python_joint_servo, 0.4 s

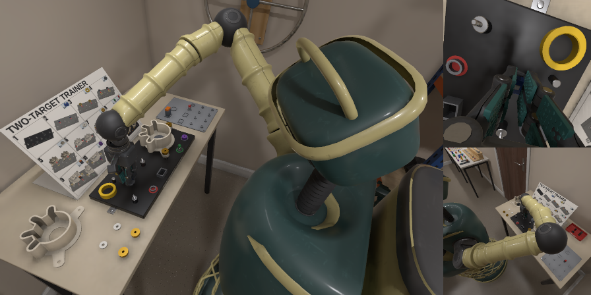R joints 126 24 60 118 -65 -65 -23, 591 25 58, 0 0 -100, 98 22 0, 13. Torso joints 420. Base. Camera 101 324 737, 31 -64 -70, -85 -51 9
arm.servo_j([2.193, 0.419, 1.052, 2.054, -1.140, -1.131, -0.404])
arm.gripper.move(0.013)
torso.move(0.420)
base.move(0.000, 0.000, 0.000)

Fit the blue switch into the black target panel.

arm.servo_j([2.179, 0.417, 1.048, 2.058, -1.157, -1.123, -0.395])
arm.gripper.move(0.000)
